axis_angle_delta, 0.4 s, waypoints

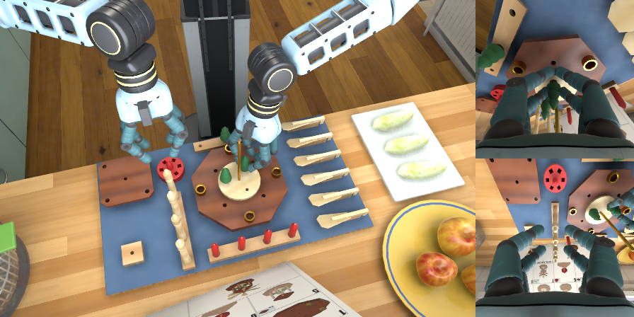R 531 -117 196, 24 4 -97, -17 98 0, 29, tips 19 -23 131, 19 23 131, -19 23 131, -19 -23 131. L 495 52 71, 21 -16 -97, 64 77 1, 0, tips 19 7 130, 19 -8 130, -19 -14 130, -19 14 130. Base. Camera 886 -4 738, -51 4 -86, 8 100 0

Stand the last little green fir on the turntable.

right position: 0.0 0.0 0.0; gripper: 2.9; thumb: 0.0 0.1 0.0; index: 0.0 0.0 0.0; middle: 0.0 -0.1 0.0; ring: 0.0 0.1 0.0
left position: 0.0 0.0 0.0; gripper: 3.4; thumb: 0.0 1.8 0.1; index: 0.0 -1.7 0.1; middle: 0.0 -1.1 0.1; ring: 0.0 1.2 0.1
